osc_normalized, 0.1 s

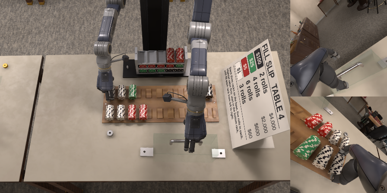R 423 -220 32, 0 0 -100, 100 1 0, 60, tips 15 10 124, 24 85 125, 7 86 125, -10 42 56, -22 42 51. L 726 124 243, 0 0 -100, -100 2 0, 82, tips 15 2 124, 23 -95 125, 7 -95 125, -10 -40 65, -21 -39 59. Base. Camera 1061 -5 1303, -43 -3 -90, -1 100 -3

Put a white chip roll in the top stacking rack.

[0.000, -0.001, 0.028, 0.000, 0.000, 0.000, 0.05, 0.000, 0.000, 0.000, 0.000, 0.000, 0.000, 0.000, 0.000, 0.000, 0.000, 0.000, 0.000, 0.000, 0.000, 0.000, 0.000, 0.000, 0.000, 0.000, 0.000, 0.000, -0.70, 0.000, 0.000, 0.000, 0.000, 0.000, 0.000, 0.000, 0.000, 0.000, 0.000, 0.000, 0.000, 0.000, 0.000, 0.000, 0.000, 0.000, 0.000]
